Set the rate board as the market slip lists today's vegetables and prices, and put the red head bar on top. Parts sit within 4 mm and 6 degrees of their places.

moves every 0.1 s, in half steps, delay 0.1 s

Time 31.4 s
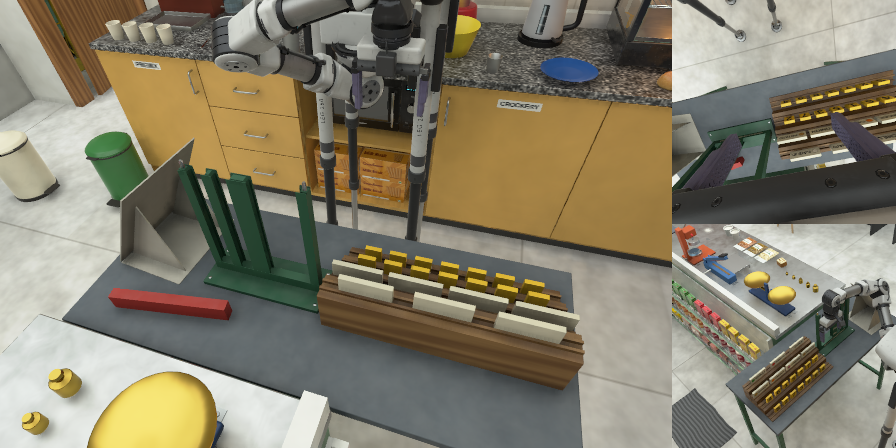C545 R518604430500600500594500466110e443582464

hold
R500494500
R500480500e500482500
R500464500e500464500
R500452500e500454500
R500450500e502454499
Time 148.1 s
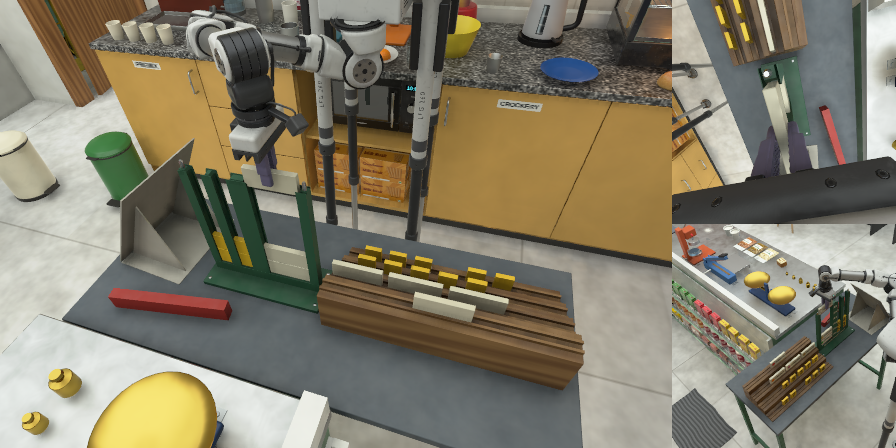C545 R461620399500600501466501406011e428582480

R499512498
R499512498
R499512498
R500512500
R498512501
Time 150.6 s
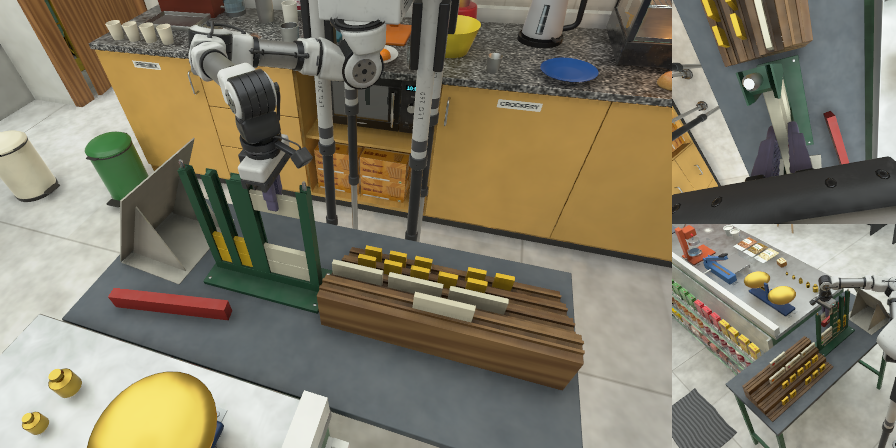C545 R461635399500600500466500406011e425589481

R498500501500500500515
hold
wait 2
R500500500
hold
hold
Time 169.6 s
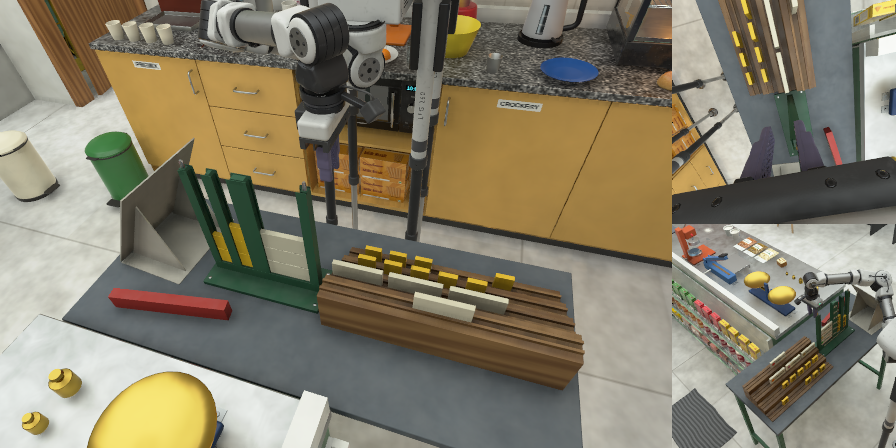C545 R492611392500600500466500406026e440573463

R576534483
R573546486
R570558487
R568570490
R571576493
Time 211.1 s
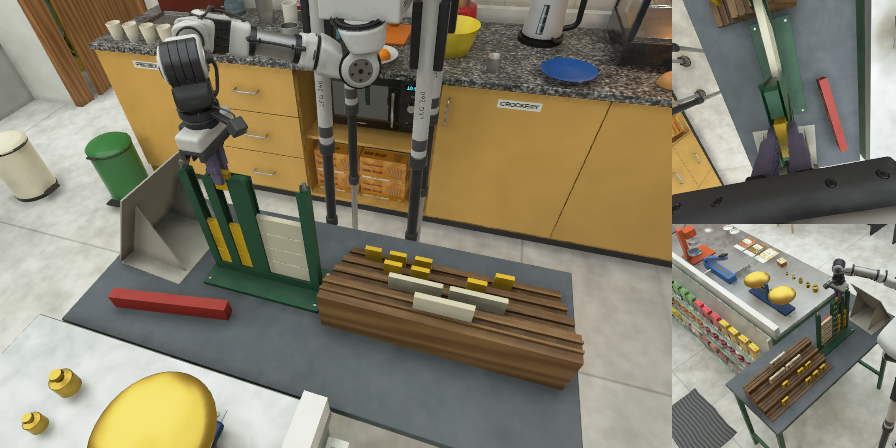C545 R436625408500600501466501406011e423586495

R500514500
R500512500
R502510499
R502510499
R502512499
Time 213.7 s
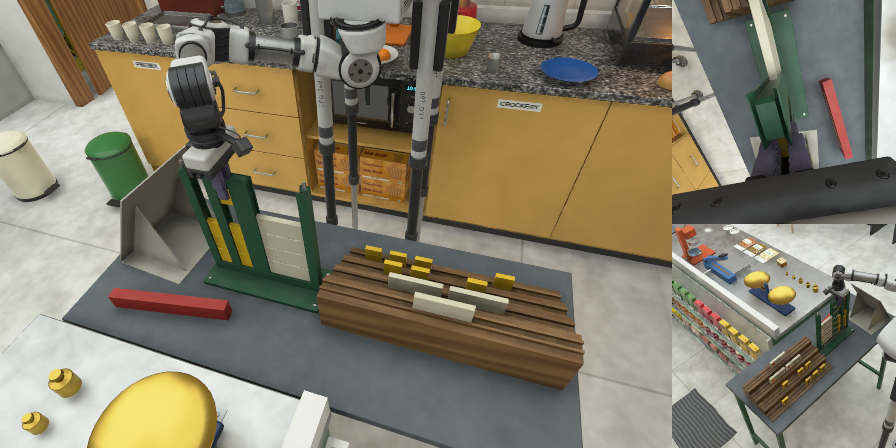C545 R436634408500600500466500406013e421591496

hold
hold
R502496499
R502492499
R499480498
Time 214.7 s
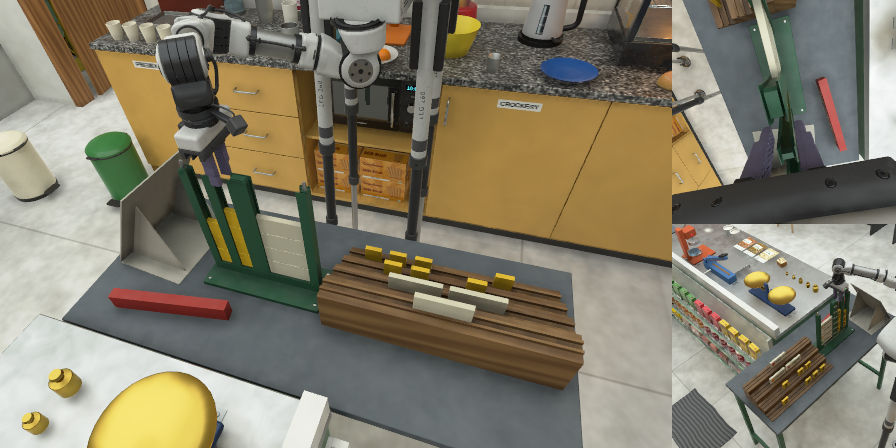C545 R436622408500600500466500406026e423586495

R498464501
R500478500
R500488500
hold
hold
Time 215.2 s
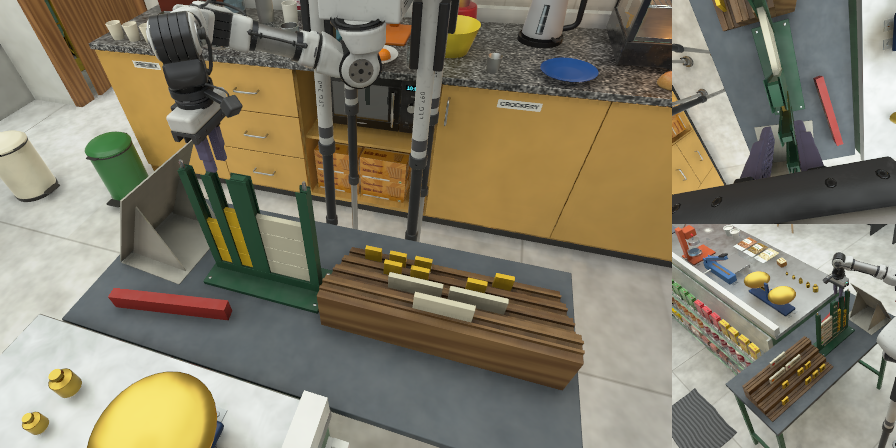C545 R435615408500600500466500406026e424582494

R504498499
R509494497
R520490495
R529488492
R543488490
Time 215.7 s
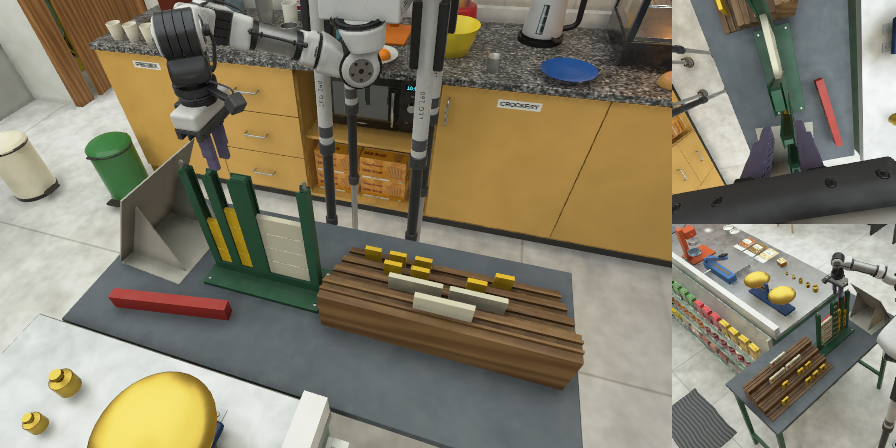C545 R438613407500600500466500406026e425581493

R554488490
R566492490
R578496488
R590498486
R602498484
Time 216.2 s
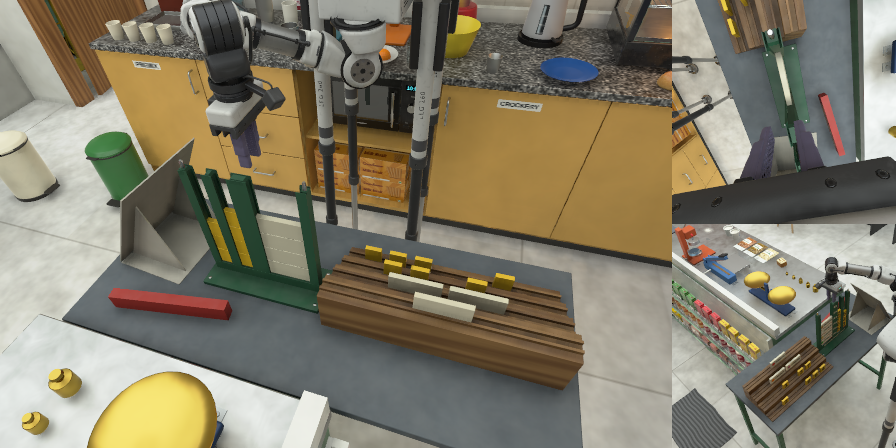C545 R455611404500600500466500406026e427578487

R606498483
R606498483
R606500483
R606500483e530494439
R606500483e531508430
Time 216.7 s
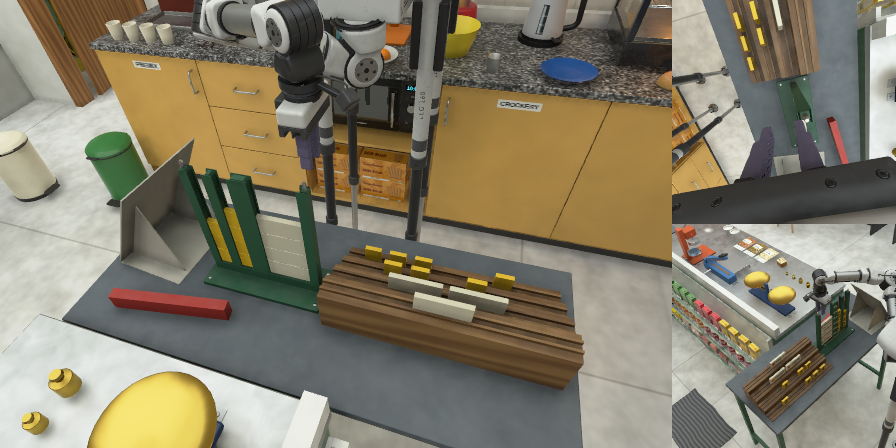C545 R483611400500600501466500406026e434573475

R602502483e535504433
R590504484
R578508488
R564516491e526508459
R556524492e518530454
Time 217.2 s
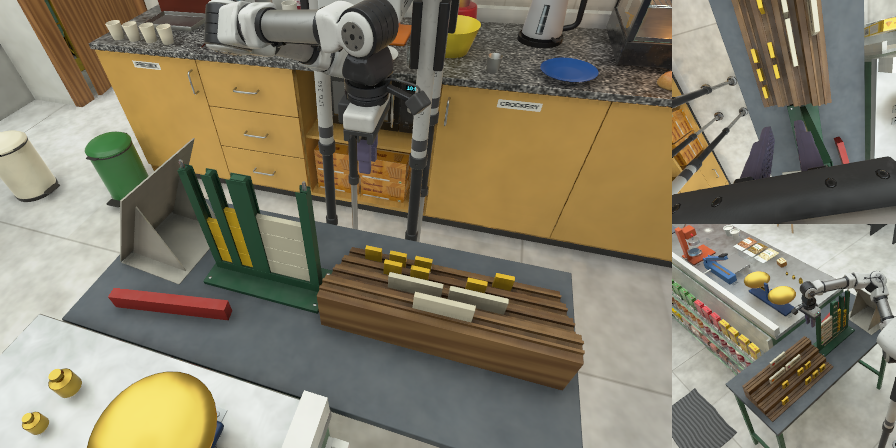C545 R508612396500600501466500406026e444572459

R546534493e514534459
R538542494e511526471
R530552496
R522560497
R513570500
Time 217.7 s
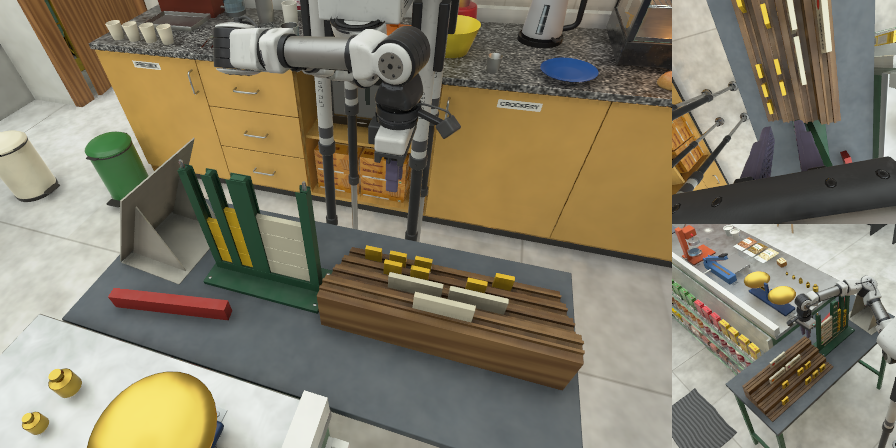C545 R518623395500600501466500406026e448579449

R504580501
R500590500
R499598498
R499602498
R499602498
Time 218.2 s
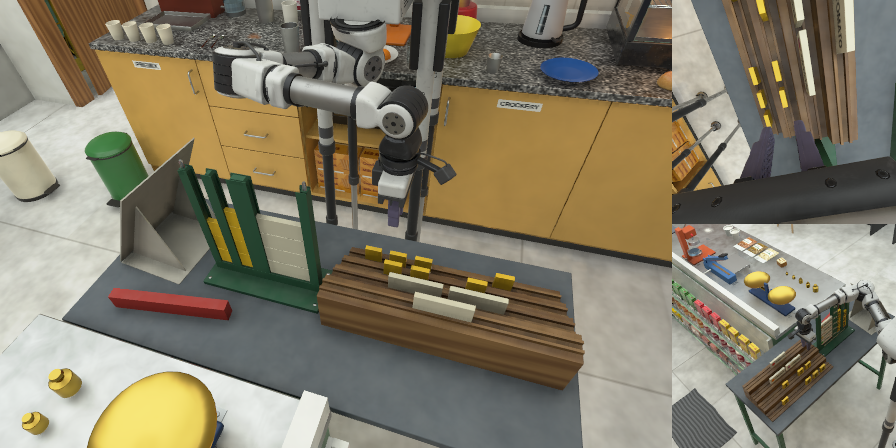C545 R519646394500600501466501406026e446588446

R498594501
R498584501
R500572500
R502562499
R502552499
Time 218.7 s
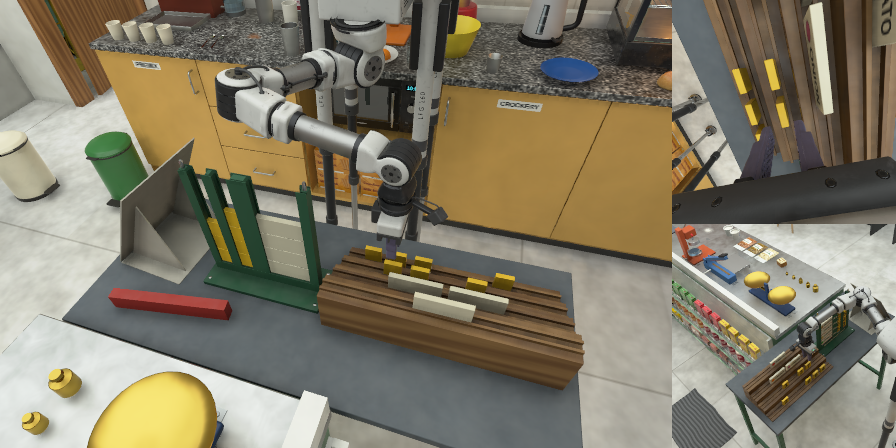C545 R519669394500600501466501406026e444599444

R503544501
R501536502
R501532502
R500530500
R501528497
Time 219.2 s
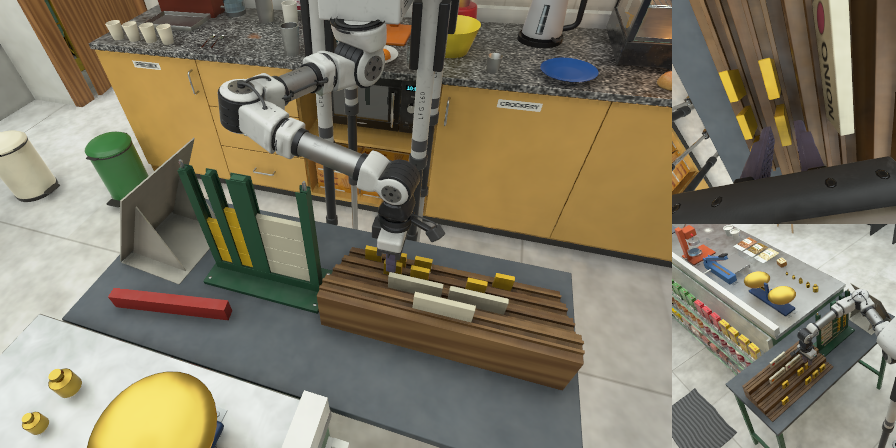C545 R519680395500600501466501406026e445605443

R501522497
R500516500
hold
R500502500
R500500500500500500474
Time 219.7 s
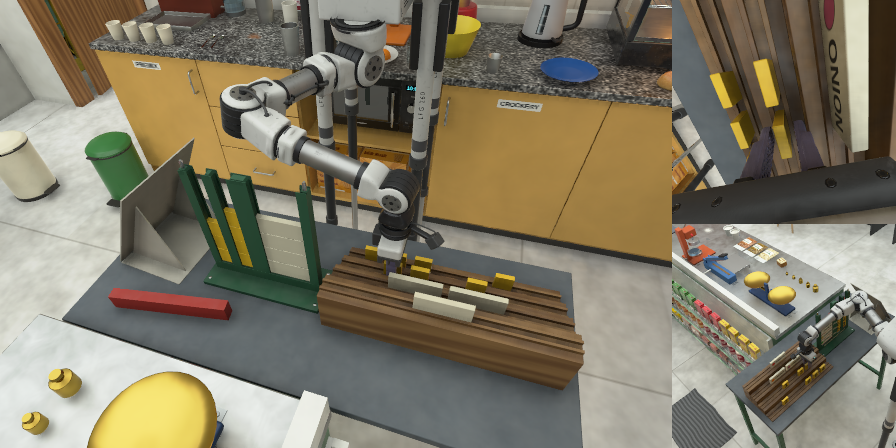C545 R520684394500600500466500406026e445607442

hold
hold
hold
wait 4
R499494498
R499488498
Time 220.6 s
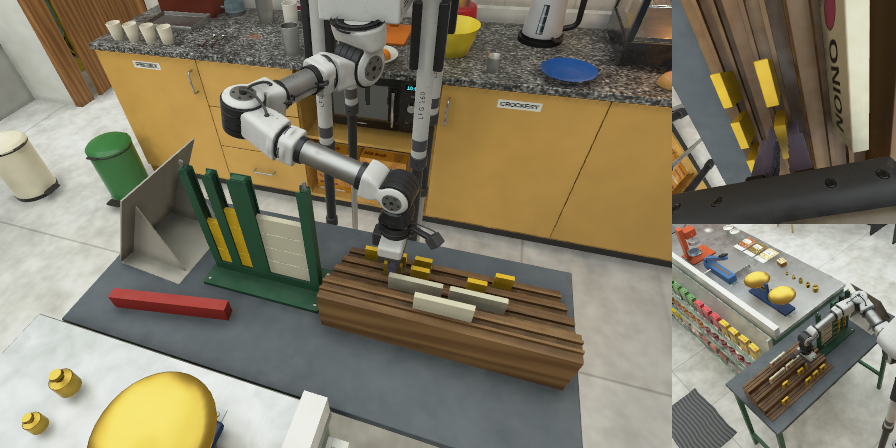C545 R520684394500600501466501406011e445607442

R499478498498500501500
R497470499
R498458501
R501446502
R503432501
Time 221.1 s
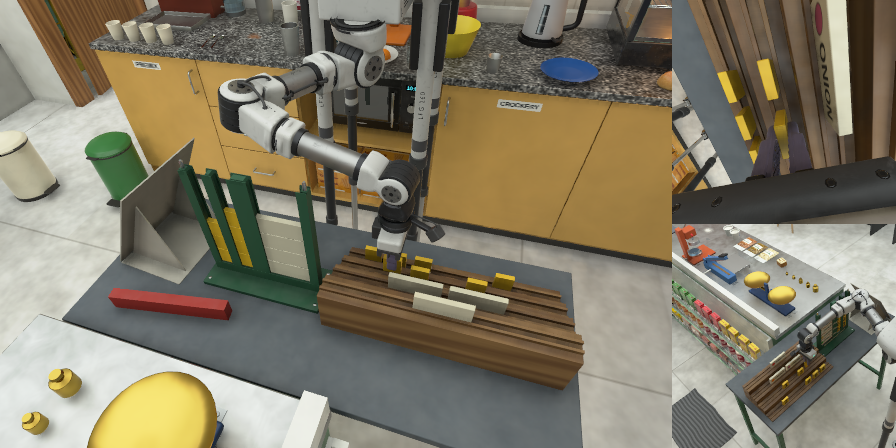C545 R519678394500600500466500406011e445604443

R500422500
R498410501
R498402501
R498396501e505458509
R500392500
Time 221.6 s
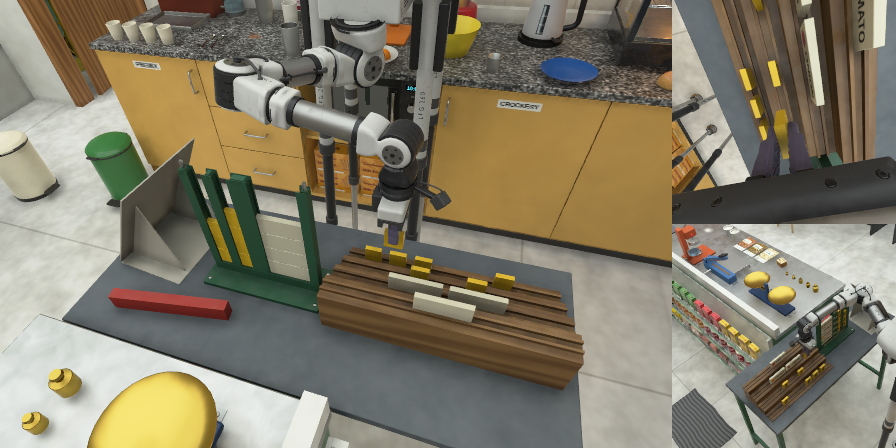C545 R519656394500600500466500406011e445593446

R500392500
R499396503
R491406505
R485416505
R476426504
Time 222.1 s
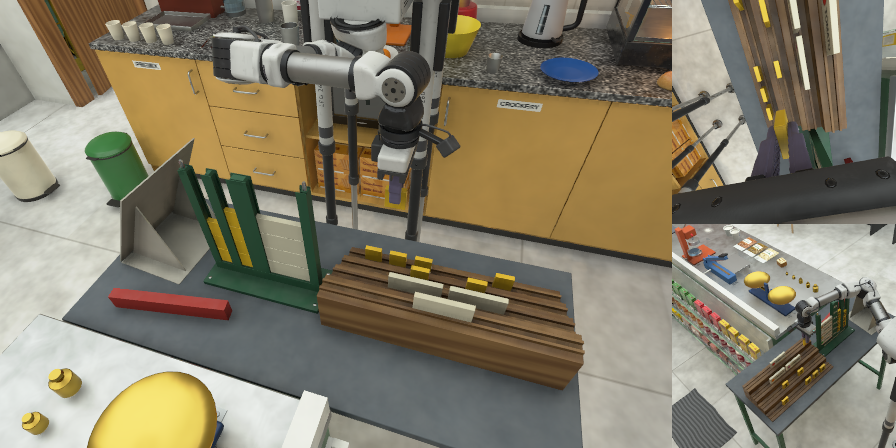C545 R519628395500600500466500406011e447581449

R470432504
R462440506
R454448509
R444456508
R437462508
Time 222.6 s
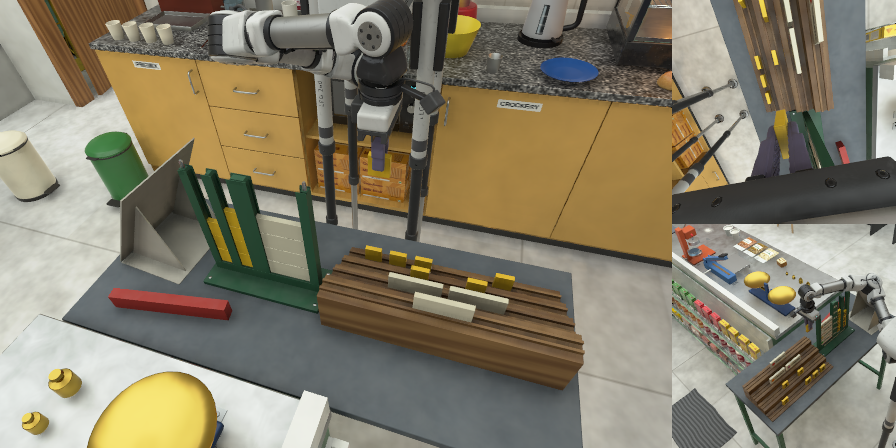C545 R510611397500600500466500406011e445575455

R429470509
R422478512
R412486515
R403492520
R396496523
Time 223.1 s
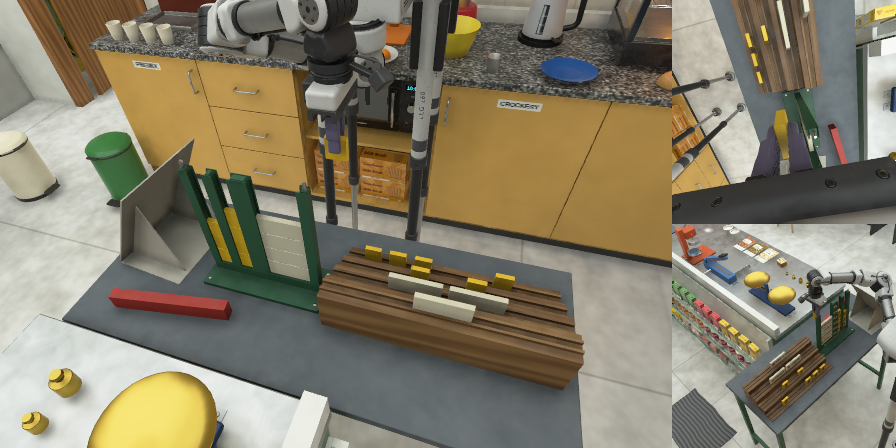C545 R490603400500600500466500406011e437575466

R389500523
R389502521e474498568
R388502519e481490568
R389500521
R391500520
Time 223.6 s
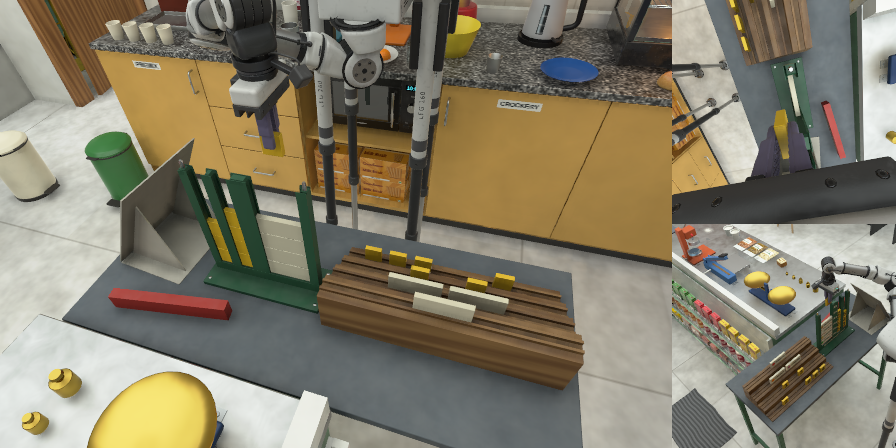C545 R461603405500600500466500406011e429578483

R397500520e493490549
R405500519e498482545
R418500519
R427504516
R441510512
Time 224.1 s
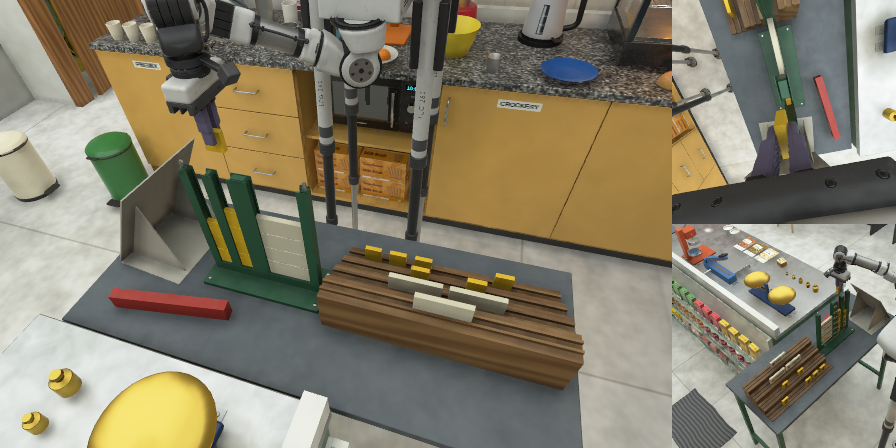C545 R435603411500600500466500406011e426578494

R453516510
R467524507
R474532505
R484538503
R492536501
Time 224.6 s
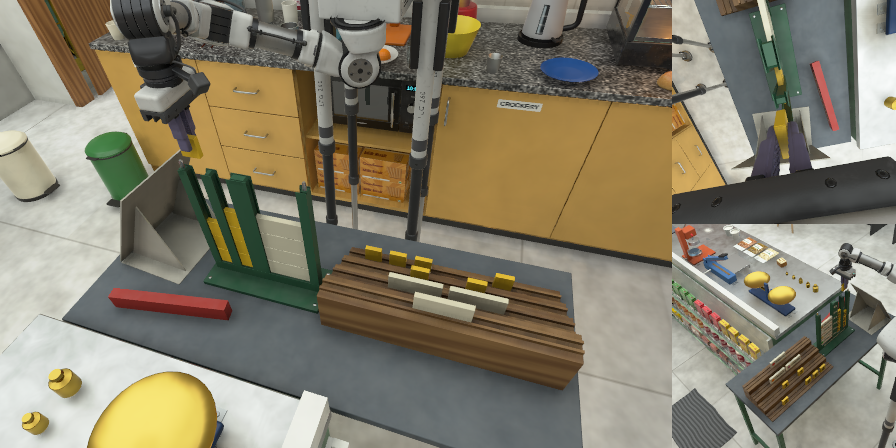C545 R423608413500600500466500406011e424582497

R497526499
R500516500
R500508500
hold
hold
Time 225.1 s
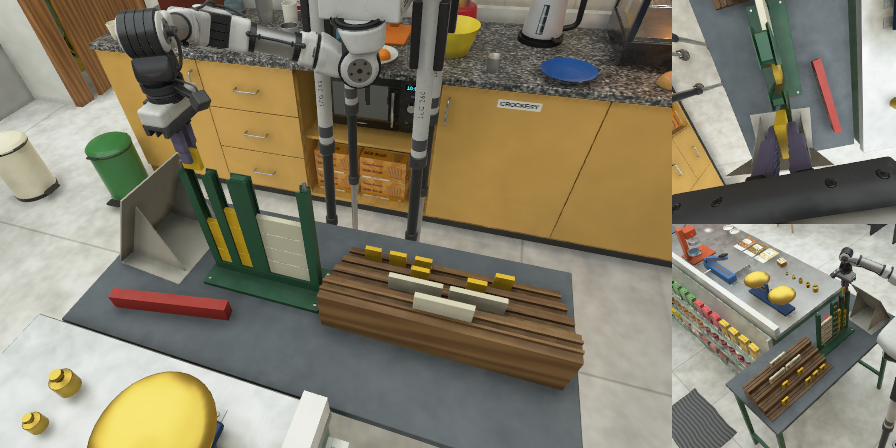C545 R422615413500600500466500406011e423585499

hold
R502504499
R504508499
R504512499
R502512499e501496504
R500512500e502494506
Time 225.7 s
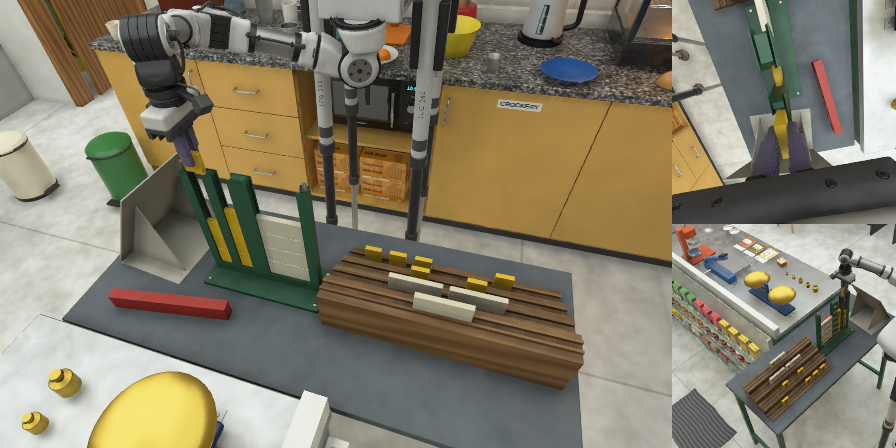C545 R423616413500600500466500406011e422585499

R500510500e502494506
R500510500e502494506
R500512500e501494504
R500512500e501496504
R500510500e501496504
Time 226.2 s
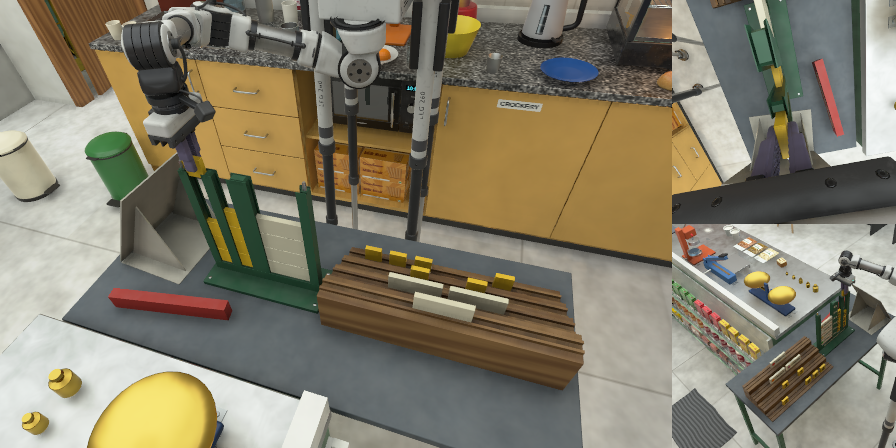C545 R423619413500600500466500406011e423584500

R500512500
R500512500
R500512500
R499512498
R499512498
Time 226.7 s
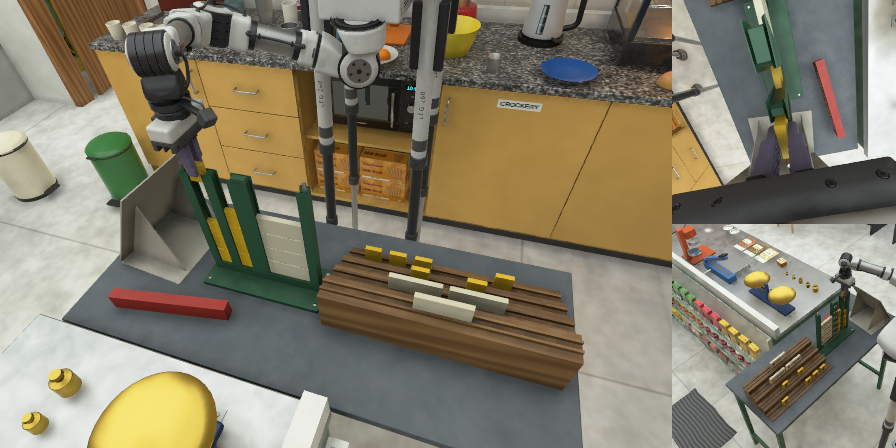C545 R423622413500600500466500406011e423584501

R499512498
R499512498
R500512500
R500514500
R500514500
